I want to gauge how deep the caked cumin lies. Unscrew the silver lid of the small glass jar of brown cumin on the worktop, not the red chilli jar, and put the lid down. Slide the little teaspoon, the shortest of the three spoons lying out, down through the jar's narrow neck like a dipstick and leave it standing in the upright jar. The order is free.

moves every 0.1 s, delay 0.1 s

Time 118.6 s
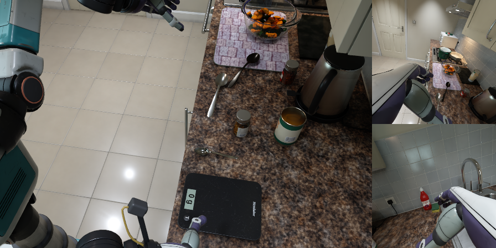C551 R521636298557555561579485440093t515490622i521603619m504605623r487605619l472601598e443682247 L497606424576565503511493401093t515510622i521397619m504395623r487394619l472398598e406582453

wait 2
L500502500498500500500
L500506499494501501500e498504503
L501509498490501501500e496505504
R499499500 L501512497487501502500e496507505
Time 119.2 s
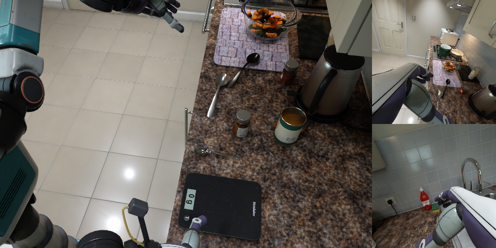C551 R521636298557555561579485440093t515490622i521603619m504605623r487605619l472601598e443682247 L497608424575566499510487401093t515510622i521397619m504395623r487394619l472398598e405583454

L501515495483502502500e496510506
L502517492479502502500e495513509
L502518489475502502500e495516510
L503517484471502501500e495518510
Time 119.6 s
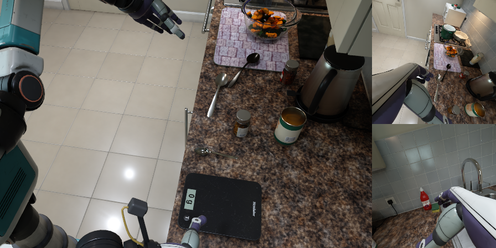C551 R521636298557555561579485440093t515490622i521603619m504605623r487605619l472601598e443682247 L498615420573565478509459409093t515510622i521397619m504395623r487394619l472398598e404587457

L504513480467502501500e496520511
L505509476463502501500e497522511
L506502473460501500500e498525511
L508494472457500500500e500527511
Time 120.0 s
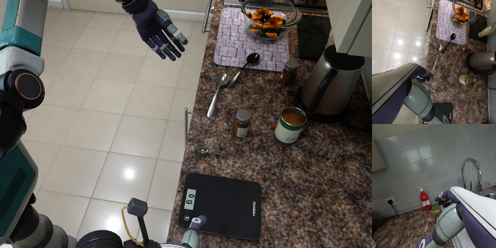C551 R521636298557555561579485440093t515490622i521603619m504605623r487605619l472601598e443682247 L500619411571549450508423436093t515510622i521397619m504395623r487394619l472398598e402596461

L511486473453499500500e503529511
L513477476451497501500e506529510
L516469482449496502500e508529508
L520464489447495503500e511528506
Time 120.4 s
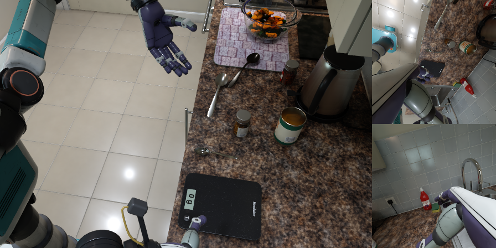C551 R521636298557555561579485440093t515490622i521603619m504605623r487605619l472601598e443682247 L504612398573506432510400502093t515510622i521397619m504395623r487394619l472398598e403608466

L524461498447493505500e514528505
L529461508447492507500e519527503
L534466516447491510500e520525502
L539474523448491514500e522522500
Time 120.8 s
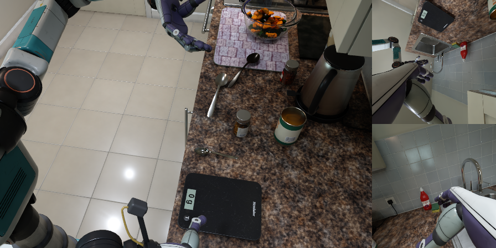C551 R521636298557555561579485440093t515490622i521603619m504605623r487605619l472601598e443682247 L517592399583461459513442581093t515510622i521397619m504395623r487394619l472398598e410620468

L542484526450490517500e524518499
L545497526452490520500
L547508524455490523500
L547519519459491526500
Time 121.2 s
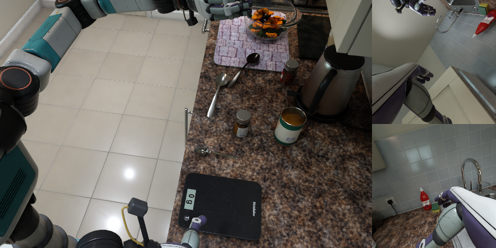C551 R521636298557555561579485440093t515490622i521603619m504605623r487605619l472601598e443682247 L535587410595468497506508599093t515510622i521397619m504395623r487394619l472398598e420628467

L544527512463491527500
L539534505467492529500
L533541498471493531500
L527547493474493532500
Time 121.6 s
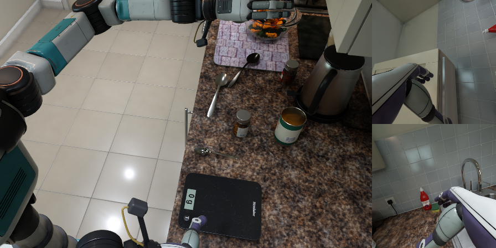C551 R521636298557555561579485440093t515490622i521603619m504605623r487605619l472601598e443682247 L554601417598515516478559578093t515510622i521397619m504395623r487394619l472398598e433630463

Re500500500 L520550489478492533500e523492489
L512553488481492533500e520489490
Re499499500 L503551490483491532500e517489490
Re501500500 L496552491486491532500e515490491
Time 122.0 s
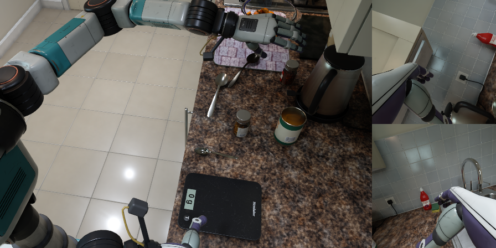C551 R521636298557555561579485440093t515490622i521603619m504605623r487605619l472601598e442682247 L563628412571570511435558548093t515510622i521397619m504395623r487394619l472398598e443628458

L492547493489491530500e512490491
L488541494491491527500e510490492
L485534496493491524500e509491493
L484527497495492522500e508490493
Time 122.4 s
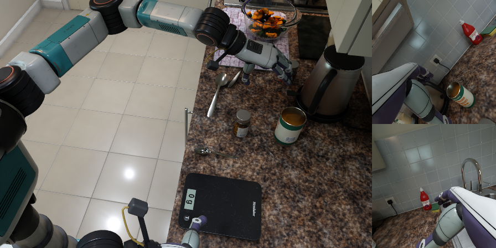C551 R521636298557555561579485440093t515490622i521603619m504605623r487605619l472601598e443682247 L557650409532595505409530529093t515510622i521397619m504395623r487394619l472398598e449623454

L485521498496494519500e507492494
L487516498497495515500e506495495
L489511499498495511500e502493497
L492507499499497508500
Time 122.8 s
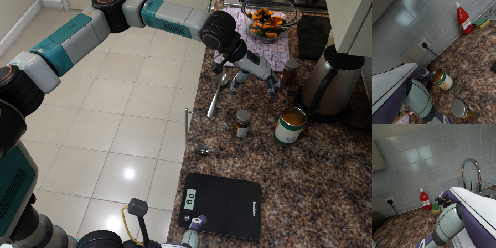C551 R521636298557555561579485440093t515490622i521603619m504605623r487605619l472601598e443682247 L550659408506600501402506519093t515510622i521397619m504395623r487394619l472398598e451620452

L495503499499498505500
hold
L499499501500500500500
hold
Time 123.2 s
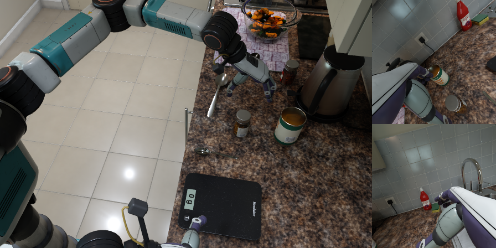C551 R521636298557555561579485440093t515490622i521603619m504605623r487605619l472601598e443682247 L548661408500600500401500516093t515510622i521397619m504395623r487394619l472398598e452619451

hold
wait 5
R502504510501499500500t500503500i500497501m500497500r500497500l500498501 L499500500500502500500t500497500i500503501m500503500r500503500l500502501
R505508522501497500500t500506500i500494502m500493500r500494500l500496502 L499500500500503500500t500493500i500506502m500507500r500507500l500504502
R508513534502495501500t500509500i500491503m500490500r500491500l500493503 L500501501500503500500t500490500i500509503m500510500r500510500l500507503
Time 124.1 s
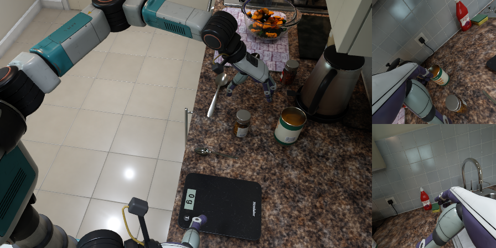C551 R521637300557554562579485440093t515491622i521603619m504605623r487605620l472601599e443682248 L548661408500600500402500518093t515509622i521397619m504395623r487395619l472399599e452619451

R510517542503494501500t500508500i500494502m500495500l500496502 L500502500500504500500t500489500i500510503m500511500r500511500l500506503
R511519546503493501500t500513501i500495501m500497500r500494500l500496502 L499502500500505500500t500489500i500510502m500511500r500510500
R511519546503493501500t500501500i500499500m500499500r500500499l500505498e504506522 L499503500500506500500t500488500i500506501m500504500r500506500l501505502
R510519546503493501500t500501500i500497501m500496500r500498500l500503499e505499512 L499503500500507500500t500501500i500501500r500499500l500496498
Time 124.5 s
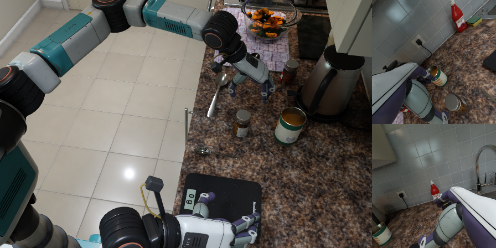C551 R525643315551553568584488446081t515500622i521595622m504597623r488596620l472595601e445686259 L548661408500600500403500523077t515499622i521407622m504406623r488406620l472405602e452620451

R510519546503493501500t500511499i500494501m500494500r500498500l500501500e508493505 L499503500500507500500t500501500i500501500m500502500r500501500l500498499
R511519546504493501500t501528497i499486502m500491500l501495502e511487501 L499503500500507500500t500496500i500506501m500503500r500502500l500499500
R511519546504493501500t500499500i500501500m500499500l500499500e514482500 L499503500500507500500t501477498i499515501m500508500l500505503
R511519545503494501500i500504499l500496502e513485507 L499503500500507500500t500499500i499500500m500501500r500501500l500497499
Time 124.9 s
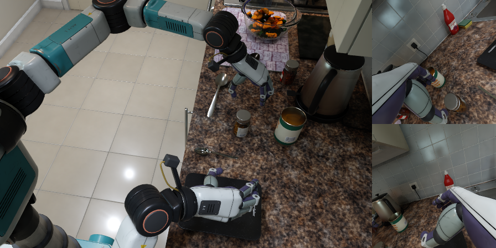C551 R530653339541550576590493457061t515513622i521588623m504591623r488593619l472596601e449684262 L548663408500600500406500534067t515494622i521412623m504411623r488410620l472405601e452620452

R511519545503494501500l500497502e510494520 L498503500500507500500i500495500l500505502
R511519545503493501500l500497501e507501528 L499503501500507500500
R511521545503493501500i500501500e505503531 L499503501500507500500
R511525543503494501500e503503530 L499503500500507500500
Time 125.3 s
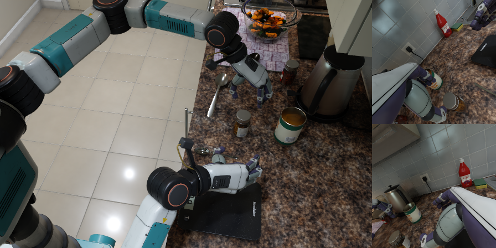C551 R535661359532547582594496466073t515504622i521591622m504592623r488593619l472592603e454680270 L547665408500600500410500544064t515491622i521413623m504413623r488411620l472409604e452621452

R510528541503495501500e501503530 L499503500500507500500
R509531539503495501500e503499525 L499502500500505500500
R508533535502495501500e507491517 L499501500500504500500
R507527527502497500500e508488512 L499501500500504500500
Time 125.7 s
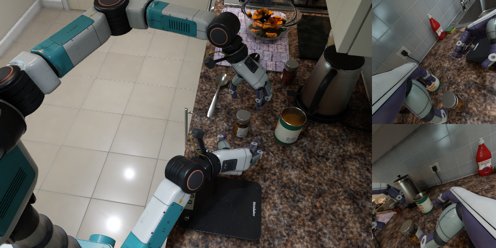C551 R540674379523544587597499475074t515503622i521592622m504592623r488593619l472593603e455681283 L547666408500600500415500553066t515493622i521412623m504412623r488411620l472411604e452622452

R505519519501498500500e506490509 L499501499500503500500
R503510509e504494505
Re501498501
hold
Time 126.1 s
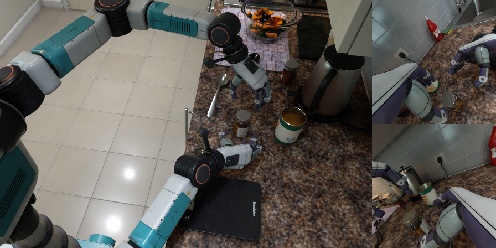C551 R542683388519543588598500479074t515503622i521592622m504592623r488593619l472593603e458676287 L547667408500600500417500556066t515493622i521412623m504412623r488411620l472411604e452623451

hold
R502505508t500502500i500496501m500498500r500498500l500499501e502496507 L500507500t500498500i500501500m500502500r500501500l500501500
R504512519i500495501m500499500r500496500l500497501e505491516 L500516500i500501500m500501500r500503500l500502501
R506518530t501510500i500491501m500497500r500496500e506485527 L500523501t501490500i500504501m500503500
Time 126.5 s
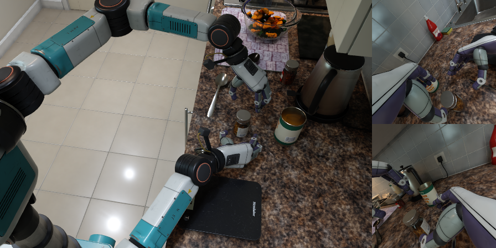C551 R543685390520543588598500478072t515504622i521590623m504591623r488592619l472592603e459676288 L547669408500600500417500556065t515492622i521412623m504413623r488411620l472412604e452623451

R508520536t500500499i500499500m500499500r500499500l500499500e505481537 L500526501t500499500i500501500m500501500r500500499l500497499
R507514532t500501500i500501500r500499500l500499500e503481537 L500523500t500497500i500503500m500501500r500501500l501500500
R505508523t500511499i500495500m500496500e501485529 L500518500t500489498i500507500m500504499l500501500
R503503516t500498500i500501500m500499500l500504498e499489521 L500512499t501478496i500513500m500507499
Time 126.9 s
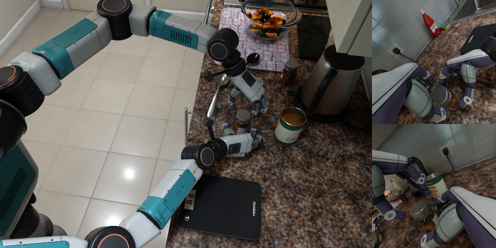C551 R546692404519543588598500479067t515507622i521587623m504590623r488589619l472590604e461668302 L547680409500600500417500556058t515488622i521415623m504414623r488413619l472411604e453626452

R502501511t499500500i499500500m500499500l500502500e499492516 L499509499t500504500i500498500m500499500
Rt500494500i500505500l501497501e499496508 L499505500t499512501m500497501l500501500
R500500501l501496502 Lt499517501i500493499
Rl500498501 L500499499t500508500i500495499m500499500
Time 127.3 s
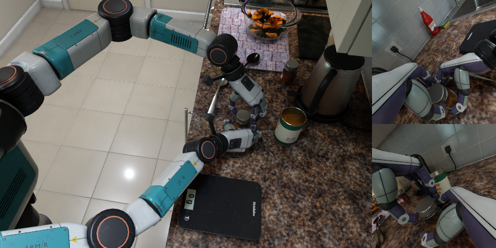C551 R547693408520543588598500478064t515508622i520587623m504588623r488589619l472591603e461665309 L547683409500600500417500556052t515484622i521418623m504416623r488414620l472413605e453627452

Lt500502500l500499500
Lt500498500l500499500
Ri501500500
hold
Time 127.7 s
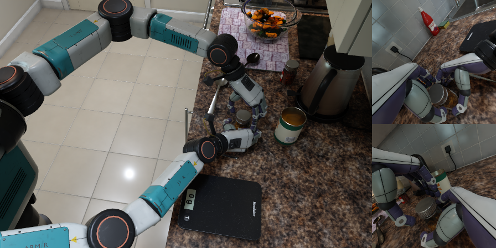C551 R547693408520543588598500478066t515507622i521588623m504588623r488589619l472589604e461665310 L547683408500600500417500556061t515490622i521413623m504415623r488414620l472413605e453627451

R499499501 Ll500501500
hold
R500499500 Li501501500
Ri500499500
Li501502501l500499500
Rt500503500i500498500m500497500r500497500l500497501 Lt500497500i500508501m500503500r500503500l500496499
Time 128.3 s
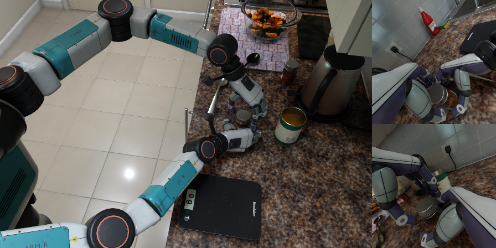C551 R547693408520543588598500478066t515507622i521588623m504588623r488589619l472589604e461665310 L547683408500600500417500556061t515490622i521413622m504415623r488414620l472414605e453627451

Rt500505500i500496500m500495500r500495500l500496501 L499500500500501500500t500496500m500505500r500504500l500498500
Ri500496500r500495500l500496501 Li500505500r500504500
Ri500496500m500495500r500495500l501497501 Lt500497500i500502500m500505500r500505500
Rt500502500i500496500m500495500r500495500l501500500 Li500501500m500505500r500505500l500503501
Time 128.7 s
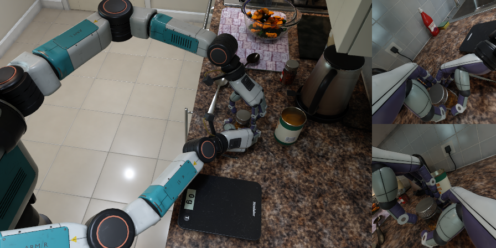C551 R547693408520543588598500478059t515510622i521584623m504585623r488586619l472586605e461665310 L547683408500600500418500557054t515487622i521418623m504418623r488417620l472411604e453627452

Ri500496500m500495500r500495500l500499500 Li500503500m500505500r500505500l500504501
Rt500502500i500496500m500495500r500495500l500497501 Lt500498500m500505500r500505500l500504501
Rt500503500i500496500m500495500r500495500 Lt500498500m500505500r500505500l500504501
Rt500504500i500495500m500495500r500495500l500499500 Lt500498500i500503500m500505500r500505500l500501500
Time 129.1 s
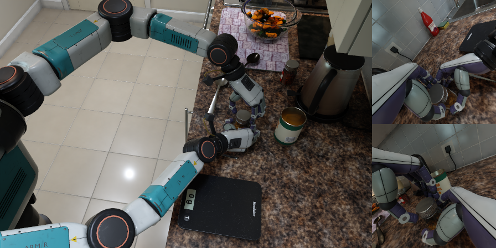C551 R547693408520543588598500478051t515513622i521579623m504579623r488580619l472584606e461665310 L547683408500600500418500557048t515485622i521420623m504424623r488423620l472415605e453627452

Ri500495500m500494500r500495500l500497501 Lt500498500i500503500m500505500r500506500
Rt499499500i500494500m500500499r500495500l500496501 Lt500497500i500504500m500505500r500506500l500501500
Rt500508498m500498499r500499500l500493501 Lt500501500i500505500m499500500r500506500l500499500
R499499500501500500500t502525494i500489498m500494498r500497499l500492501 Li500507500m500499500r500506500l500498500
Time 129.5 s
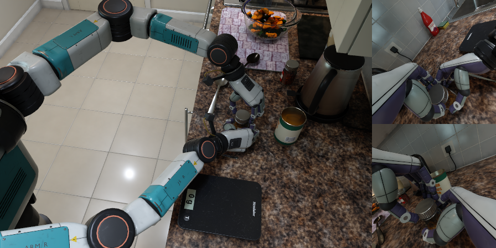C551 R547693408520543588598500478046t515514622i521574623m504575623r488574620l472580607e461665310 L547683408500600500418500557042t515484622i521424623m504430623r488430620l472417606e453627452

Rt503539487i500481496m500489497r500495499l500493501 Lt500501500i500507500r500506500l500499500
Rt504540486i499478495m500488497 Lr500506500l501502500
Rt504540485i499477495m500486497l500497500 Lt501484497i500509499m500505499r500499500l501506501
Rt504540485r501494499l500497500 Lt503468491i500517496m500510497l500508502
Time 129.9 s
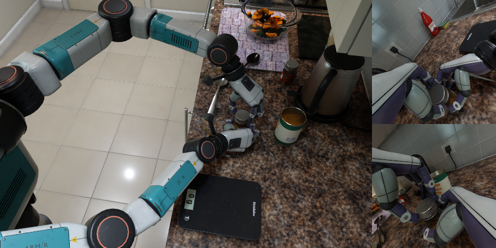C551 R547693408520542589598500478041t515517622i521572623m504574622r487574619l472572608e460665310 L547683408500600500418500557041t515485622i521428623m504429623r488438620l472416606e453627451

Ri500477494 Lt504459484i499524493m500512496l500510502
Rt503537487i500479495m501488497 Lt504465487i499523494l500511501
Rt501529491i500483496m501490497r500496499 Lt503472491i499521495m501511497r500502500l500511500
L500499500500498500500i500522495l500508500
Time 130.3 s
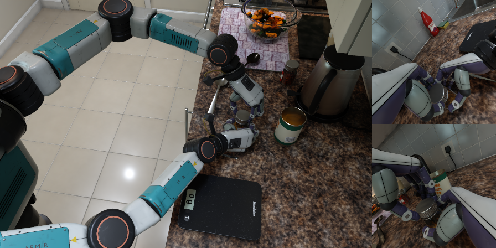C551 R547693408520542589598500478041t516517622i521572623m503573623r488574619l472569608e460665310 L547683408500600500418500557036t515480622i521428623m503431623r488435620l472426608e453627451

L500499500500492500500
L500499500499485500500
L499499500499481500500
L499499500500480500500t506468489i498523494m500512496
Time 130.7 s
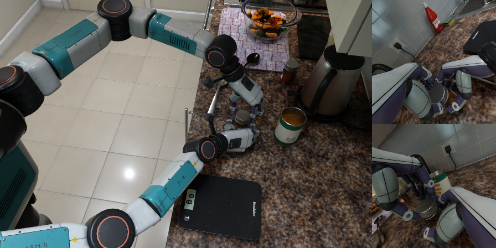C551 R547693408519542589598500479041t516517622i521573623m504574623r487574619l472569608e461665310 L547683408500600500412500547036t513480622i523429623m504431623r488437620l472435608e452627452

L500499501500481500500t507469489i497522494m500511496
Rt502532490i499482496m500489497 L500499501500481500500t509468489i497522494m500512496
Rt503535487i499479495m500487496r501495499 L500499501500480500500t511464486i497525493m501513495
Rt504538485i499477494r501494499 L500499501501480500500t514460483i497526492m501514495e504495496
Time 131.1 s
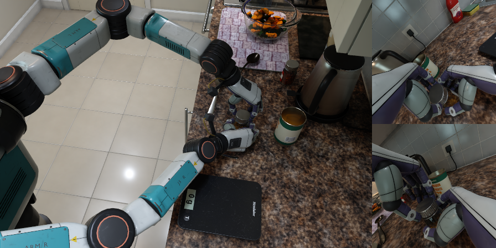C551 R547693409519542589598500479039t515518621i521572623m504573623r487575619l472569608e461665310 L547683408500600500402500519035t509480621i523430623m504431623r488437620l472435608e452626452

Rm501486496l501499500 L500499501501480500500t516460483
Rt505538486 L500499502500479500500t518460483
Rl501500500 L500500502500474500500t519460483
L500499502500467500500e515494487
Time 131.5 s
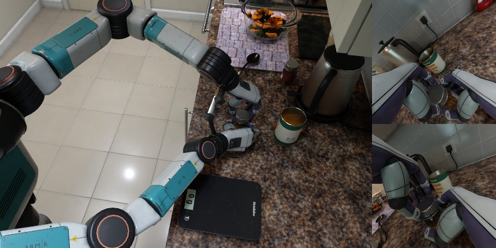C551 R547693409518542589598500480039t514519621i521572623m504573623r488575619l472569608e461664310 L547683409500600500400500490034t507480621i523430623m504432623r488437620l472435608e453625451

L500499501500461500500
Rm500486495l500501500 L500500500501458500500t506459482i499527492m500509496
L500500500501456500500t501459482m500506497
L500500501501456500500e528497469
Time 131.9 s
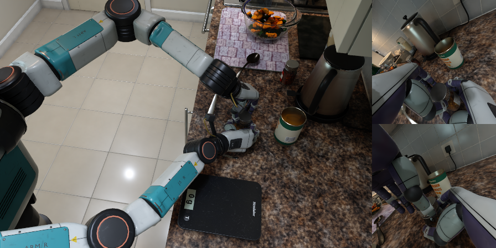C551 R547693408519542589598500479039t517520622i521573623m504573623r488574619l473569608e461665310 L547683409500600499421499439033t523481622i520429623m504436622r488437620l472435608e461623444

L500500501501456500500t499459483
R498499500 L499501501501456500500e526501467
L499501501501458500500
L499501501501464501500
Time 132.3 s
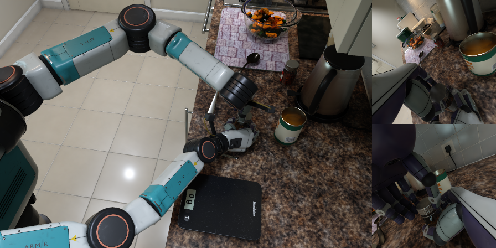C551 R547693409519542589598500479038t518520622i521573623m504573623r488574619l473570608e460665310 L546682409500600499475499403034t518481622i520429623m503435622r488437620l472435608e472622430

Rt500537485i499475494l500501500 L499501501501478501500
Lt504459483m502509497
hold
hold
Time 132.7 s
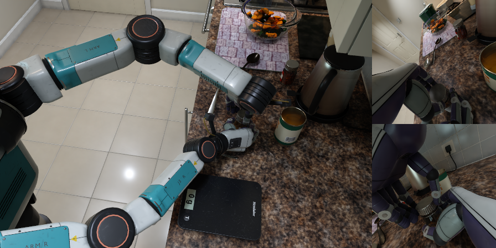C551 R547693409519542589598500479039t518519622i520573623m504573623r488573619l473570608e460665310 L546682409500600500509500400034t516481622i520429623m503434622r488437620l472435608e477624423

Rt498534487i500478495m501487496l500502500 Lt503468489i500521495m501507498
Rt497529490i500481496m501489497r500496500 L500501501t501489498i500507499m500503499
Rt496526492i500483497m501490497r500497500l500502500 L500500501t500501500i499500500m499500500
Rt496523493i500485497m501491497l500502500 Li499499500m500499500r500499500l500499500
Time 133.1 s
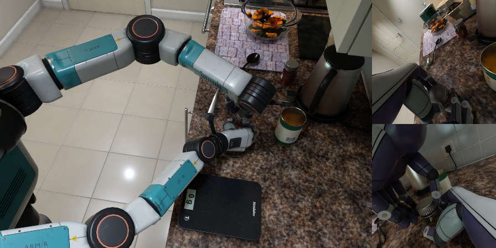C551 R547693409519542589598500478039t517519622i520573623m504573623r488573619l473572608e460665310 L546682409500600500510500400036t515482622i521429623m503434622r488437620l472435608e477624422

Rt496521494 Lt501499500r500498500l500498500
Rt497520495i500486498m500492498 Lt501499500i500498500m501498500
Ri500488498 Lt502500499i500496500m500497500r500496500l500496500
Rt498520495i500489498m500493498 L500499500500503500500t502501499i500494500m500492500r500492500l500493500
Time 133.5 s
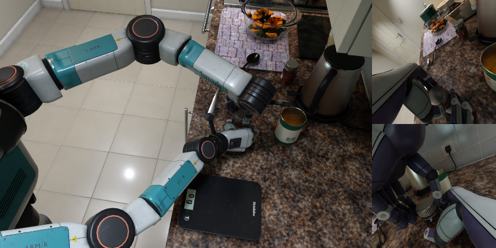C551 R547693408519542589598500478040t515517622i521571623m504572623r488574619l472574608e461665310 L546682409500600500510500400041t514486622i520427623m503431622r488435620l472434608e477624422

Rt499517497i500492499m501494499r500497500 L500499500500515500500t502503499i501492500m500488500r500486500l500488499e494493511
Rt499514497i500495499m501495498r500498500l500501500 L500499500500529500500t501505500i501491500m501488500r500485500l500485498
Rm500496499 L500498500500539501500t500506500i501492500m501490500r500486500l500487497
Rr500497499 L500499500500545501500i500496500l500491498
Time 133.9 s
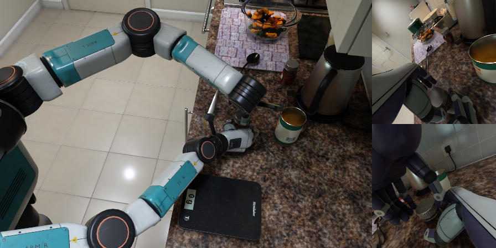C551 R547693408520542589598500478040t514516622i521571623m505572623r488574620l472574608e461665310 L547682409500600500479500402057t516490622i521418623m504419623r488421620l472420607e474622427

L500500500499547500500t499500500e472499535
L500499499499548500500t499498500
Rt501514498r501498500 L500499499499548500500
L500500499499547500500
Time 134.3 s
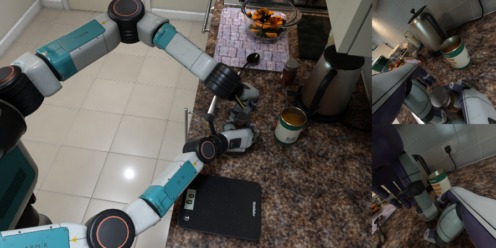C551 R547693408520542589598500478040t514517622i521571623m504573623r487574619l472575608e461665310 L547682409499600500425500434062t515492622i521415623m504415623r488414620l472413605e463622442

L500500499500546500500e477503519
L500499499499545500500
L500498499499542500500
L500499499499538499500
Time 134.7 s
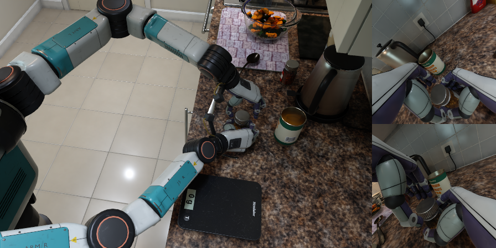C551 R547693408520542589598500478040t514517622i521571623m504573623r488574620l472575608e460665310 L547682409499600501400499507061t515490622i521415623m504415623r488414620l472413605e453624451

L501500499499536499500
L500500500499536500500
Rt502514498r500497499 L500499499500537500500e512512492
L500499499500540500500e517517487
